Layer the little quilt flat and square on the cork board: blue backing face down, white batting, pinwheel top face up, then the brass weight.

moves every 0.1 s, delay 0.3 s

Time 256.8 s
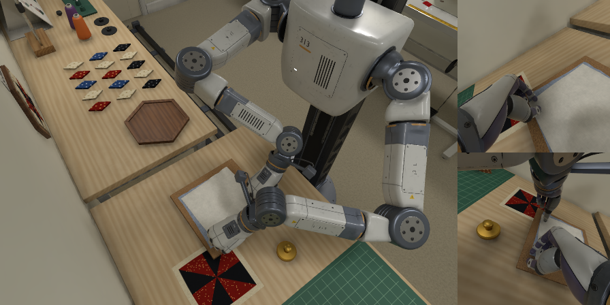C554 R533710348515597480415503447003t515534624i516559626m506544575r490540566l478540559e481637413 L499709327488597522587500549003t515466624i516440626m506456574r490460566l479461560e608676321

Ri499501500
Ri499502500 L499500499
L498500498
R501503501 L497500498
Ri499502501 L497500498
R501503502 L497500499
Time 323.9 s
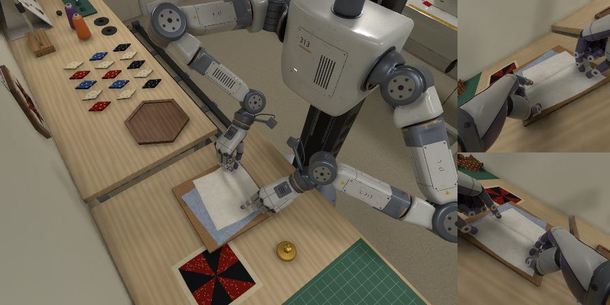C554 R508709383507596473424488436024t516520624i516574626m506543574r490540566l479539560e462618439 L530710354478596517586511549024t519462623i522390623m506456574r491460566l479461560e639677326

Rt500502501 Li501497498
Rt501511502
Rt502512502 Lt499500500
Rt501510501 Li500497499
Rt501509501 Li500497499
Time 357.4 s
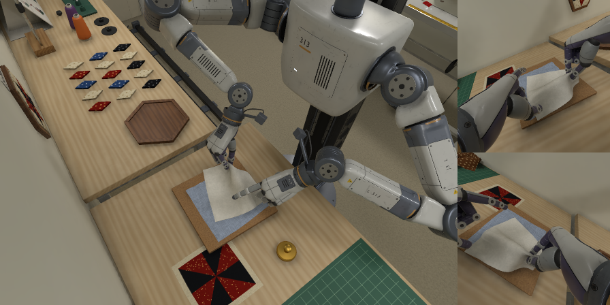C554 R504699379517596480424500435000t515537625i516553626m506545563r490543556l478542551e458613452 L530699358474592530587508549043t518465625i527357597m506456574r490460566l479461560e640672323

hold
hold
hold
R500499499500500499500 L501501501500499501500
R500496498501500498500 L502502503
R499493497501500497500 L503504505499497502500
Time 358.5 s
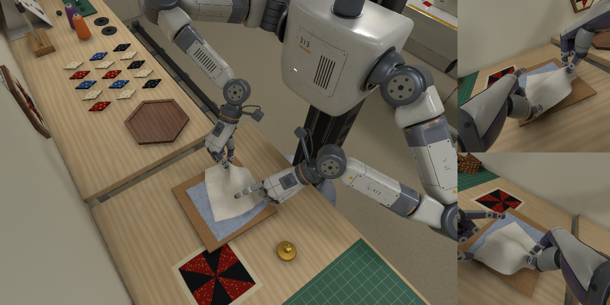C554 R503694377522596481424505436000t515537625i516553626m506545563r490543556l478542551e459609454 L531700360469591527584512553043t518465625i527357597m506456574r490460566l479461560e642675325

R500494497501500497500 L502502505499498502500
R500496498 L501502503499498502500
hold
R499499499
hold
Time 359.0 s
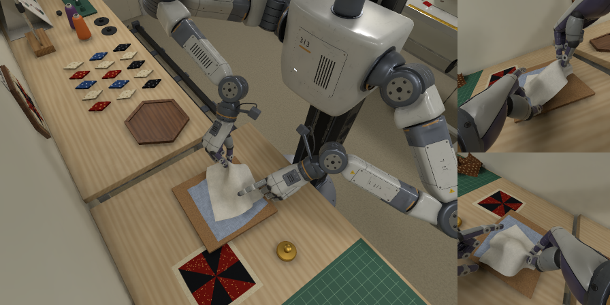C554 R503691376526595483424510435000t515537625i516553626m506545563r490543556l478542551e459607455 L532702363464590524581517556043t518465625i527357597m506456574r490460566l479461560e644678329

hold
hold
L496508506e495507503
L491516511499500501500
L488519513
L489515510499500501500
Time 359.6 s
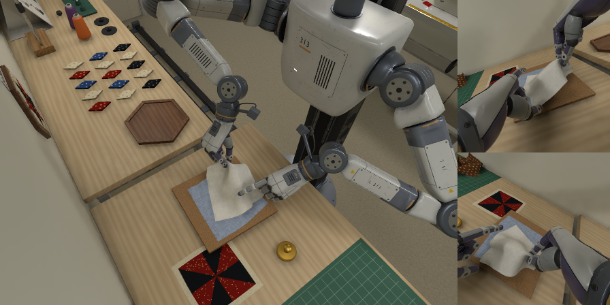C554 R503690375526595483424510435000t515537625i516553626m506545563r490543556l478542551e459607456 L531704364463590524580518557043t518465625i527357597m506456574r490460566l479461560e644679329

L491510505
L492505500
L492502497
L492500495t500499499
L492500494t501499499
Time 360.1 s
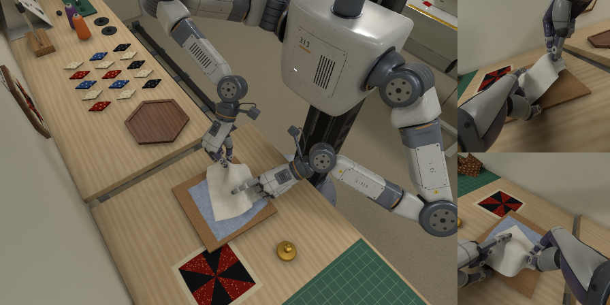C554 R503691375526595483424510435000t515537625i516553626m506545563r490543556l478542551e459607456 L527709367462590523580520556044t518466625i527357597m506456574r490460566l479461560e639686334

L493498494t501500499
L495495496t502498499
L497492497t502496498
L499491497499500502500t500497500
L500490497498500503500t499500501
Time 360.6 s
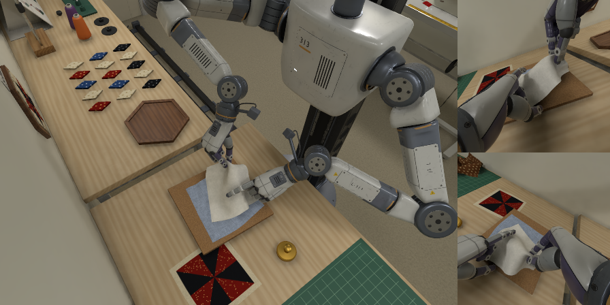C554 R503691375526595483424510435000t515537625i516553626m506545563r490543556l478542551e459607456 L523709365462590523580520556045t519466624i527357597m506456574r490460566l479461560e636686333

L500490497497500504500t498501501
L500489497497500505500
L500490497496500506500
L500490497496500506500e506497499
L499490497495500506500
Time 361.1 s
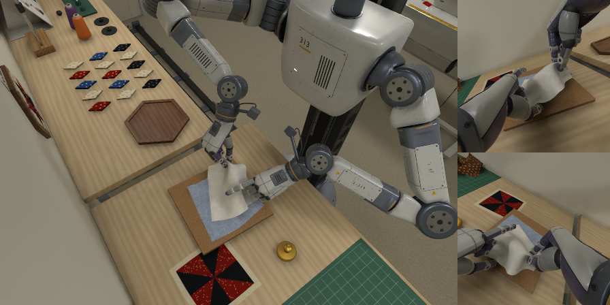C554 R503691375526595483424510435000t515537625i516553626m506545563r490543556l478542551e459607456 L523704363457588520579526556043t518465625i527357597m506456574r490460566l479461560e637685332

L499491497496500506500
L499495498497500504500
hold
hold
hold
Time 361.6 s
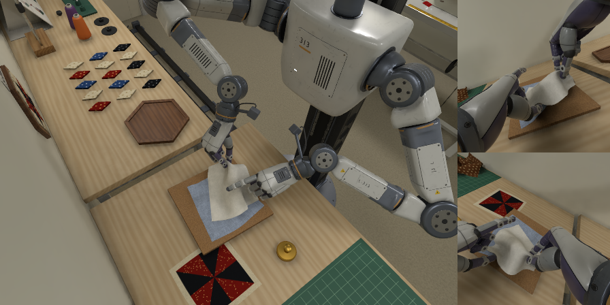C554 R503691375526595483424510435000t515537625i516553626m506545563r490543556l478542551e459607456 L522699361449585514576537554043t518465625i527357597m506456574r490460566l479461560e640685332

Lt500498500i499502502
Li497502502
Li497505505
Li499505505
Li502505505
Li504505505
Li504506505
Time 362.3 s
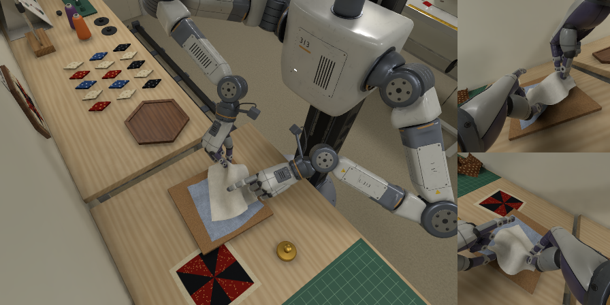C554 R503691375526595483424510435000t515537625i516553626m506545563r490543556l478542551e459607456 L522699361449585514576537553039t518463625i524361601m506456574r490460566l479461560e640685332

Lt500499499i503506504
Lt500498499i501506504
Li500506504
Lt500498499i499506503
Lt500499500i499506504
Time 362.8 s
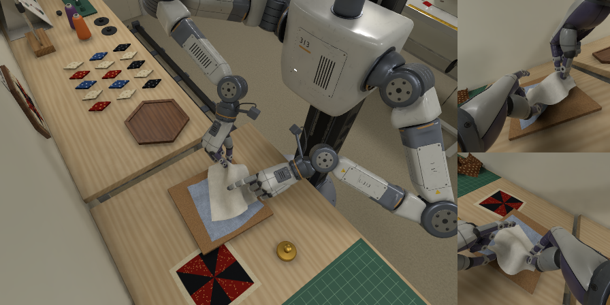C554 R503691375526595483424510435000t515537625i516553626m506545563r490543556l478542551e459607456 L522699361449585514576537553033t518462624i529371609m506456574r490460566l479461560e640685332

Lt502501500i499506503
Lt504503501i499506503
Lt504504501i499506503
Lt504504501i500506503
Lt502503501i499506503
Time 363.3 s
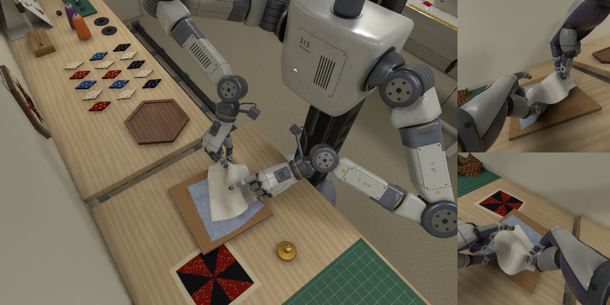C554 R503691375526595483424510435000t515537625i516553626m506545563r490543556l478542551e459607456 L522699361449585514576537553028t519461624i528380615m506456574r490460566l479461560e640685332

Li499506502
Lt500501500i499506502
Lt499501500i500505502
Lt498499500i500504502
Lt498498500i500504502
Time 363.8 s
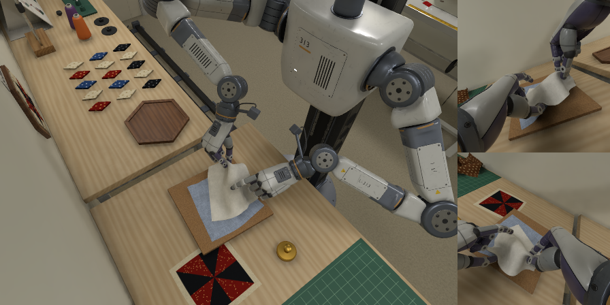C554 R503691375526595483424510435000t515537625i516553626m506545563r490543556l478542551e459607456 L522699361449585514576537553028t524466625i526390619m506456574r490460566l479461560e640685332

Lt497497500i499505502
Lt496497499i499505501
Li499506501
Li500505501
Lt500498499
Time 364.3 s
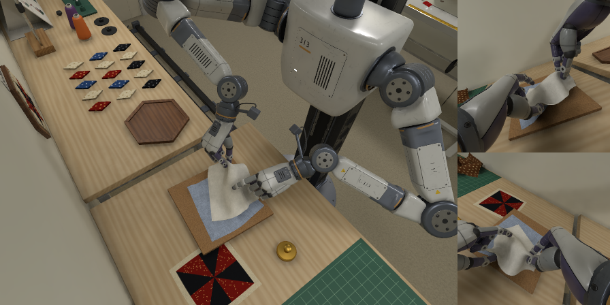C554 R503691375526595483424510435000t515537625i516553626m506545563r490543556l478542551e459607456 L522699361449585514576537553022t520464625i526397622m506456574r490460566l479461560e640685332

Li500503501
Lt500499500i499503501
Li499504501
Li500504501
Li500504501
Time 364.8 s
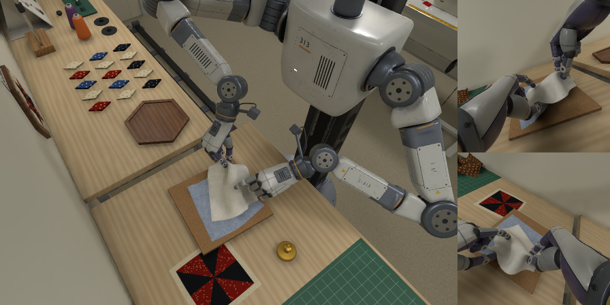C554 R503691375526595483424510435000t515537625i516553626m506545563r490543556l478542551e459607456 L522699361449585514576537553015t518461624i525405624m506456574r490460566l479461560e640685332

Li500504501
Li499504501
Li499505500
Li499505500
Lt500501500i500505500
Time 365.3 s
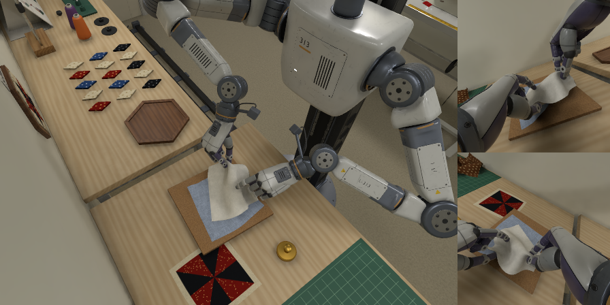C554 R503691375526595483424510435000t515537625i516553626m506545563r490543556l478542551e459607456 L522699361449585514576537553012t518461624i525411626m506456574r490460566l479461560e640685332

Li500503501
Li500503501
Li498505500
Li498506499
Li498506499
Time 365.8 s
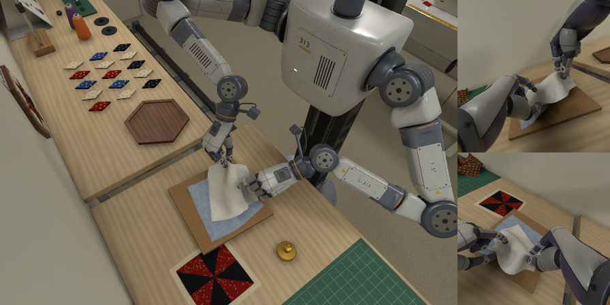C554 R503691375526595483424510435000t515537625i516553626m506545563r490543556l478542551e459607456 L522699361449585514576537553010t518462624i524418626m506456574r490460566l479461560e640685332

Li499504500
Li500503500
Li500504500
Li500504500
Lt500500501i500504500
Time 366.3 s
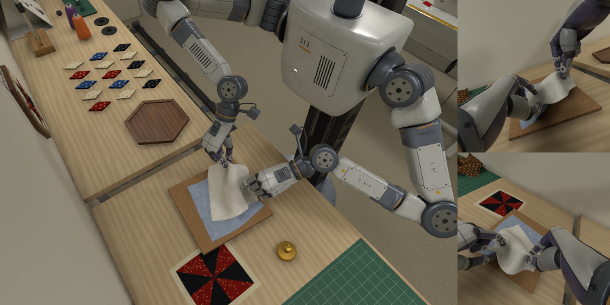C554 R503691375526595483424510435000t515537625i516553626m506545563r490543556l478542551e459607456 L522699361449585514576537553006t518462624i522426626m506456574r490460566l479461560e640685332

Li500504500
hold
hold
hold
Lt500501500i499497500
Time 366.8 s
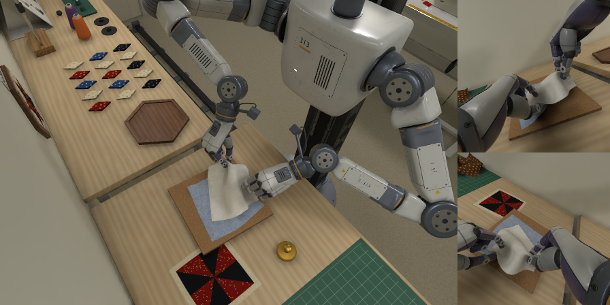C554 R503691375526595483424510435000t515537625i516553626m506545563r490543556l478542551e459607456 L522699361449585514576537553003t518462625i521432626m506456574r490460566l479461560e640685332

Li499493501
hold
Li500493501
Li501493501
Li501493501
Li501493500
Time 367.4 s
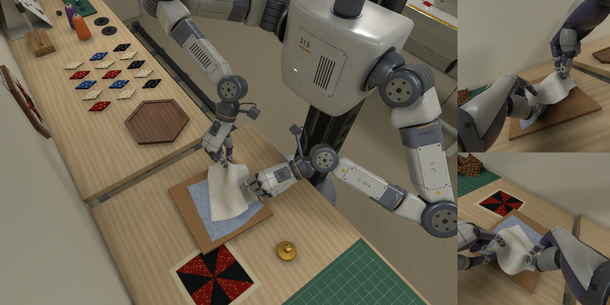C554 R503691375526595483424510435000t515537625i516553626m506545563r490543556l478542551e459607456 L522699361449585514576537553007t518463625i521425627m506456574r490460566l479461560e640685332

Li500493500
Li500493500
Li500493500
Li500493499
Li500493499
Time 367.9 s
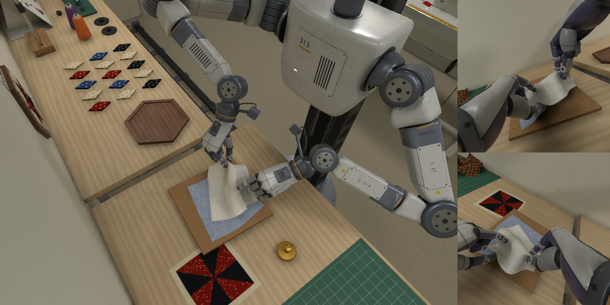C554 R503691375526595483424510435000t515537625i516553626m506545563r490543556l478542551e459607456 L522699361449585514576537553014t518463625i522412627m506456574r490460566l479461560e640685332

Lt500499500i500493499
Li501493499
Li501493498
Li501494498
R501500500 L500502500501500500500i500494498
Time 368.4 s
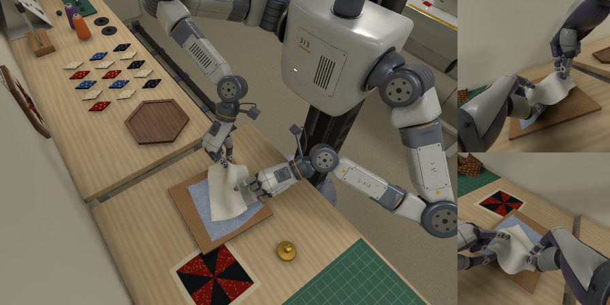C554 R503691375526595483424510435000t515537625i516553626m506545563r490543556l478542551e459607456 L522699361449585514576537553019t518462625i522401626m506456574r490460566l479461560e640685332

L500504500501500499500i500493498
R501498500 L499507500502500498500i500494498
R501497500 L498509500502500497500
R501497501 L497510500502500497500i500497499
R501498501 L498509501502500497500i500497499
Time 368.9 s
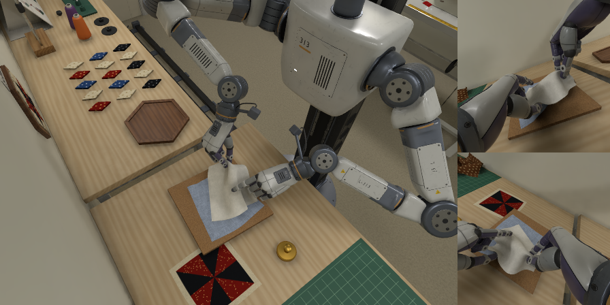C554 R503690375526595483424510435000t515537625i516553626m506545563r490543556l478542551e459607455 L522701361450585515576535554024t518462625i523390622m506456574r490460566l479461560e639685333

R501498501 L498507501502500497500
L499505500t500501500i500497499
L499503500501500499500
Li501497499
hold
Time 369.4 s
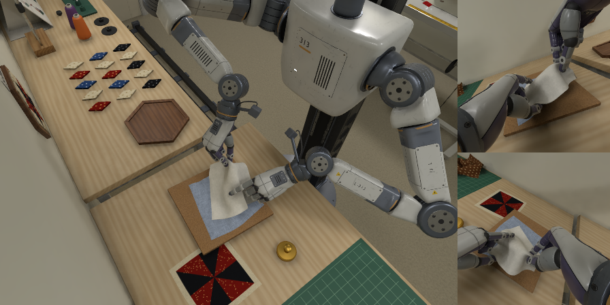C554 R504689376526595483424510435000t515537625i516553626m506545563r490543556l478542551e459606456 L521705362454587518578530555027t518462625i523385620m506456574r490460566l479461560e638686333

hold
Li500497499
Li500497498
hold
L500498500499500501500
L499496499498500502500t500501500
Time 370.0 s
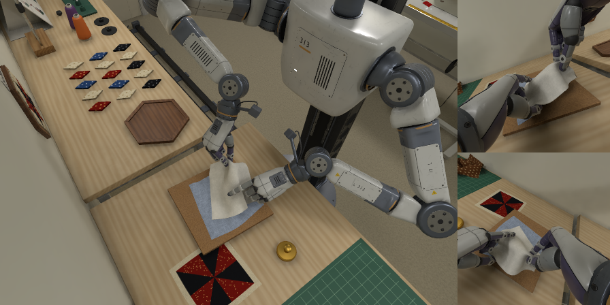C554 R504689376526595483424510435000t515537625i516553626m506545563r490543556l478542551e459606456 L521705362454587518578529555029t518463625i524382618m506456574r490460566l479461560e638686333

L499494499497500503500i500497499
L498493499497500504500
L498492499497500505500i500497499
L498492498497500505500t500499500i500498499
L498493498497500504500i500498499
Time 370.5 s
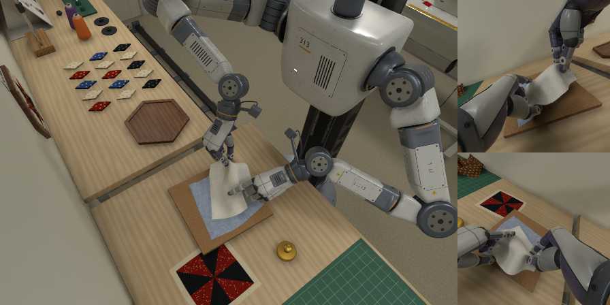C554 R504689376526595483424510435000t515537625i516553626m506545563r490543556l478542551e459606456 L521703361452586516577533554030t518464625i523382619m506456574r490460566l479461560e638686333

L499495497498500503500i500497499
L499497498499500502500t501500500
L499498498t500501500i500497498
Lt500501500
Lt500501500
